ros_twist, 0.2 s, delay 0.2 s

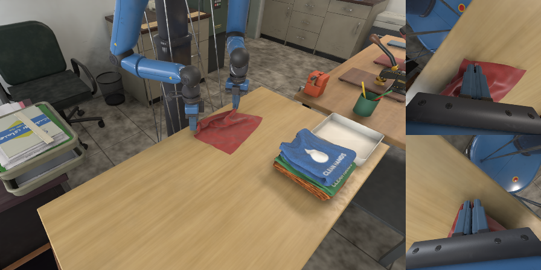R 221 -168 39, 3 0 -100, -75 66 -2, 6. L 237 70 46, 4 0 -100, 84 53 4, 2. Base. Camera 801 -631 650, -56 50 -66, 66 75 0

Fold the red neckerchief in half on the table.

right_twist: {linear: {x: 0.012, y: 0.005, z: -0.017}, angular: {x: -0.01, y: 0.03, z: 0.01}}
right_gripper: {position: 0.002}
left_twist: {linear: {x: 0.042, y: 0.003, z: -0.017}, angular: {x: 0.00, y: 0.04, z: 0.00}}
left_gripper: {position: 0.002}
cmd_vel: {linear: {x: 0.000, y: 0.000}, angular: {z: 0.00}}
